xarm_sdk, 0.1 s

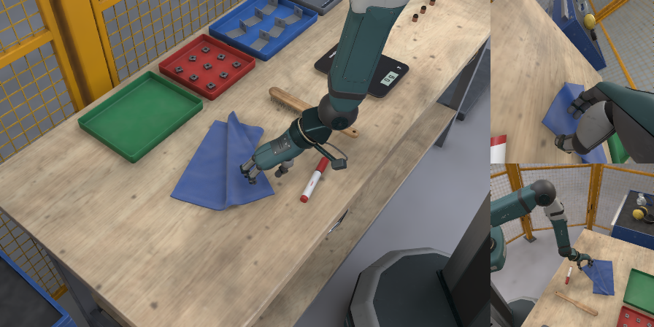R 581 -68 940, 10 -25 -96, 98 18 6, 42, tips 15 18 124, 21 76 125, 4 75 125. Camera 697 625 1788, -7 -65 -76, -99 11 -1
arm.set_servo_cartesian([580.6, -67.7, 940.3, 176.4, 15.1, 99.3])
arm.set_gripper_position(375)
arm.move_thumb(15.2, 17.9, 124.0)
arm.move_index(21.1, 75.5, 125.2)
arm.move_middle(4.1, 74.9, 125.2)

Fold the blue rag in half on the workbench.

arm.set_servo_cartesian([580.2, -61.4, 918.2, 176.0, 15.4, 100.2])
arm.move_thumb(15.1, 17.7, 124.0)
arm.move_index(20.9, 76.2, 124.7)
arm.move_middle(4.1, 75.5, 125.3)
